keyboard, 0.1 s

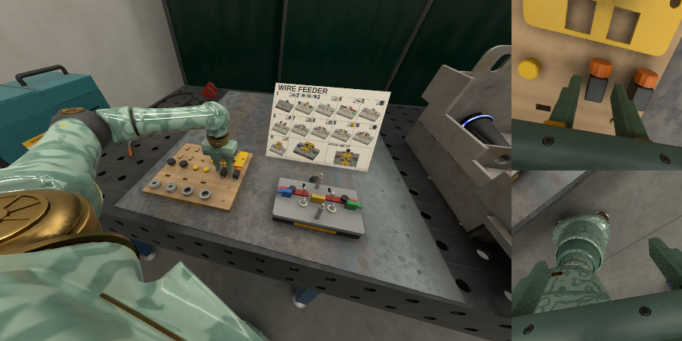R 306 161 15, 0 100 0, 82 0 -57, 110. L -121 441 465, -1 100 0, 97 1 -24, 34. Base. Head 35 44. Camera 494, 0 70 72, 100 0 0

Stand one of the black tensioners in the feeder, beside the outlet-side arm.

L> a1 f1 s1
